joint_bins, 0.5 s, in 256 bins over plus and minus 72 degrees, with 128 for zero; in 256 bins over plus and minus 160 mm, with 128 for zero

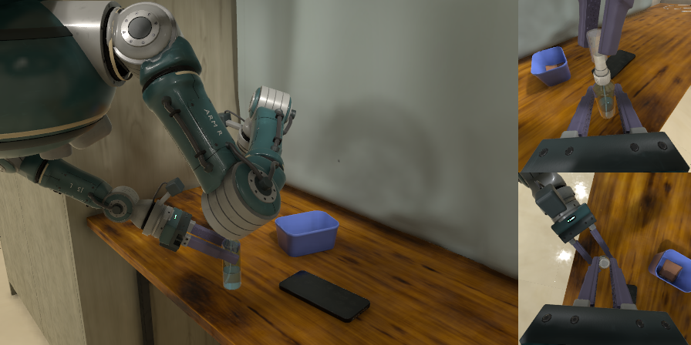R joints -32 29 36 136 65 -98 132, 199 -271 164, 25 34 -91, 80 -60 0, 18. L joints 36 -14 -106 52 -127 -1 -9, 200 -271 75, 8 -90 -44, -100 -9 0, 35. Torso joints 580. Camera -649 -414 546, 94 10 -34, 10 -99 0

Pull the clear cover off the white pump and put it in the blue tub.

124 137 132 132 136 131 136 39 128 128 129 128 128 128 128 80 128
